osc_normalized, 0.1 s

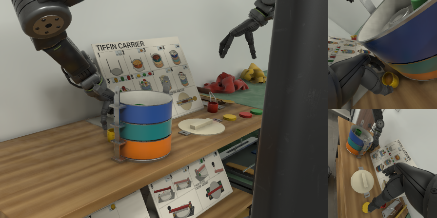R 516 -155 242, 0 0 -100, 28 96 0, 81, tips 13 -10 103, 18 89 104, 3 89 105, -11 90 102, -24 88 86. L 468 244 53, 0 0 -100, -43 90 0, 52, tips 13 -7 105, 20 -72 106, 5 -72 105, -8 -34 55, -18 -33 50. Base. Camera -537 379 414, 92 -26 -29, -26 -96 3

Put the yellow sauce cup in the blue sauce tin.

[0.000, 0.000, 0.000, 0.000, 0.000, 0.000, -1.00, 0.000, 0.000, 0.000, 0.000, 0.000, 0.000, 0.000, 0.000, 0.000, 0.000, 0.000, 0.000, 0.000, 0.000, 0.000, 0.000, 0.001, -0.019, 0.000, 0.000, 0.000, -0.34, 0.000, 0.000, 0.000, 0.000, 0.000, 0.000, 0.000, 0.000, 0.000, 0.000, 0.000, 0.000, 0.000, 0.000, 0.000, 0.000, 0.000, 0.000]
